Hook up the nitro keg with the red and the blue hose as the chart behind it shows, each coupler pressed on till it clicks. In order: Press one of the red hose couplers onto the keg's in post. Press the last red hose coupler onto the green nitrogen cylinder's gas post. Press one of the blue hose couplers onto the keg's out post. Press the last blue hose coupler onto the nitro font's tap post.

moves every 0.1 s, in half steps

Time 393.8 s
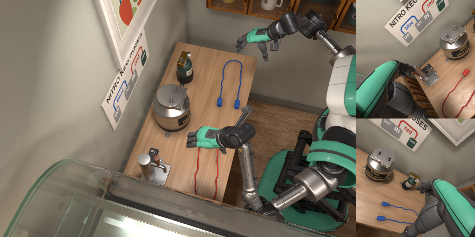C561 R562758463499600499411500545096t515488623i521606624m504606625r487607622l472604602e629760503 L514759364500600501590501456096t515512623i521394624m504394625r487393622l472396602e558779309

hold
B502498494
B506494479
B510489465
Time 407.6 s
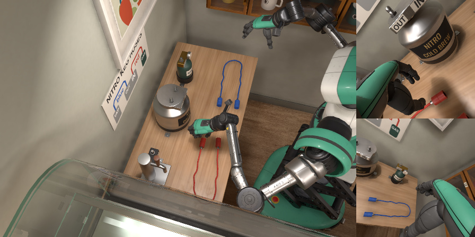C561 R570758481499600499417500555096t515488623i521606624m504606625r487607622l472604602e641760513 L511836412495600496596504473041t515481624i524425625m506425625r490460566l478460559e552793324

L508560488513492485500
L505552495507496493500
L504530499
L502510500
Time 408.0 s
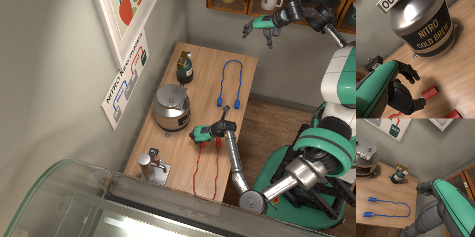C561 R570758481499600499417500555096t515488623i521606624m504606625r487607622l472604602e641760513 L512845411500600501597500476041t515481624i524425625m506425625r490460566l478460559e554795321

hold
hold
L500520500
L500542502
L502548502
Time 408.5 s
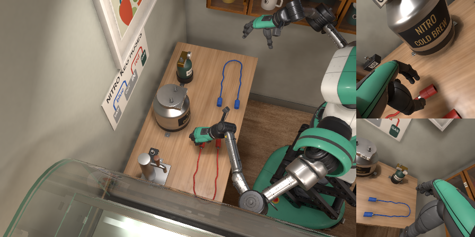C561 R570758481499600499417500555096t515488623i521606624m504606625r487607622l472604602e641760513 L512849411500600501597500476041t515481624i524425625m506425625r490460566l478460559e555796321

L502542500
L500536498
L500532498
L500520500
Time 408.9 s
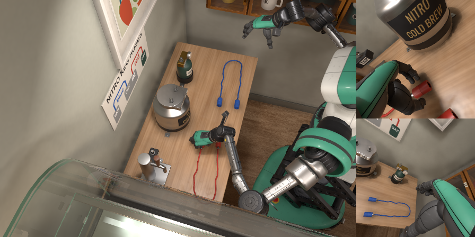C561 R570758481499600499417500555096t515488623i521606624m504606625r487607622l472604602e641760513 L512858411500600501597500476041t515481624i524425625m506425625r490460566l478460559e556799322

hold
hold
Lt500496500i500503500m500503500
Lt500494500i500505500m500505500
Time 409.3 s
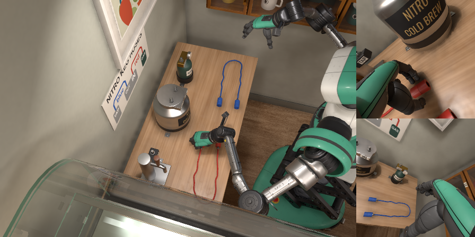C561 R570758481499600499417500555096t515488623i521606624m504606625r487607622l472604602e641760513 L512859411500600501597500476038t515480624i524426625m506426625r490460566l478460559e556799322

Lt500494500i500505500m500505500
Lt500495500i500505500m500505500
Lt500496500i500505500m500505500
Lt500496500i500505500m500505500
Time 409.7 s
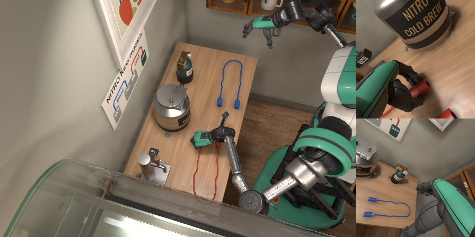C561 R570758481499600499417500555096t515488623i521606624m504606625r487607622l472604602e641760513 L512859411500600501597500476026t515473624i524433625m506433625r490460566l478460559e556799322

Lt500496500i500505500m500505500
Lt500498500i500505500m500505500
L500496500t500494498i499503499m500503499
L500480500t502478493i498510497m500509496r500499498l501500498
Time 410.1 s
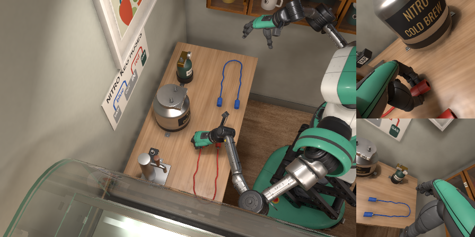C561 R570758481499600499417500555096t515488623i521606624m504606625r487607622l472604602e641760513 L512858411500600501597500476022t515473624i524436626m506436626r490460566l478460559e556799322

L500460500t504464484i497516493m499515492r500500497
L500450500t505461482i498519493m499518491l501500497
L502454500i498520492m499519491r500500497
L500472498r500500497l500500498
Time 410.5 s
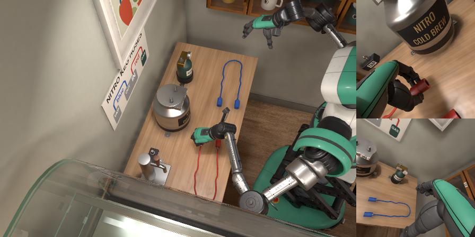C561 R570758481499600499417500555096t515488623i521606624m504606625r487607622l472604602e641760513 L512849411500600501597501476019t516470624i525436625m506436625r490460562l479460556e555797321

Lr500500497l500500498
Lr500500497l500500498
hold
L502494502498500502500r500499497l500499498
L504474511496504509500e492492510
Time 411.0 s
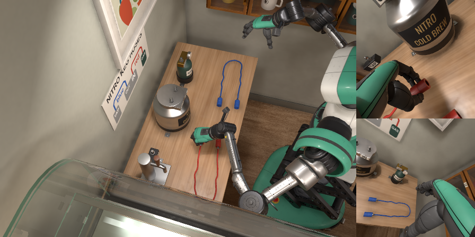C561 R570758481499600499417500555096t515488623i521606624m504606625r487607622l472604602e641760513 L512848411499600501597501476019t516470624i525436625m507436625r490460559l479460553e555796321

L505450524493510516500
L505426534488516523500r500499498l500499498
L505412538485518527500
L506406540485518529500
